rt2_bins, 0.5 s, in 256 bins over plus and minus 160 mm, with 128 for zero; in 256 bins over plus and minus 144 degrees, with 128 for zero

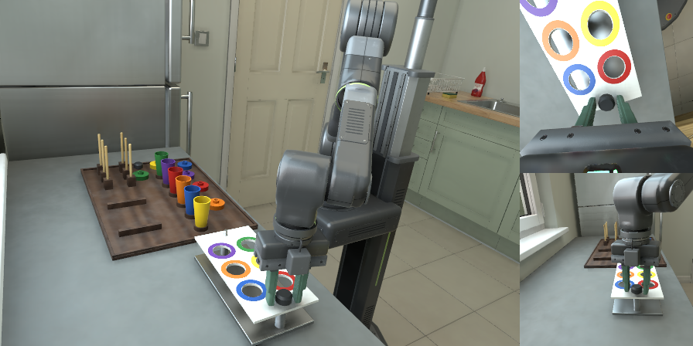R 499 383 77, 0 0 -100, -96 27 0, 38. Base. Camera 836 800 523, -49 -78 -39, -86 50 9

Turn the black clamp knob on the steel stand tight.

0 128 128 128 128 128 180 167 128 128 128
